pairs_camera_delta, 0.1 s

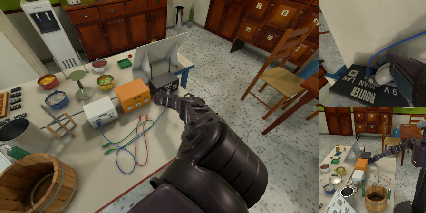R 60 -97 915, 25 -71 66, 2 69 72, 2, tips 15 28 104, 14 48 105, 6 38 52, -9 36 47, -18 35 43. Base. Head -52 51. Camera 687, 0 -63 -77

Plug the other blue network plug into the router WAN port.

position x=-1 y=-2 z=+0 rotation rx=+0.1 ry=-0.3 rz=-0.2 grip=-1 thumb thumb_x=-1 thumb_y=+5 thumb_z=-2 index index_x=+1 index_y=-6 index_z=-2 middle middle_x=+0 middle_y=+0 middle_z=+0 ring ring_x=+0 ring_y=+0 ring_z=+0 little little_x=+0 little_y=+0 little_z=+0 | base forward=+0 left=+0 turn_left=+0.0 | head pan=+0.1 tilt=+0.0
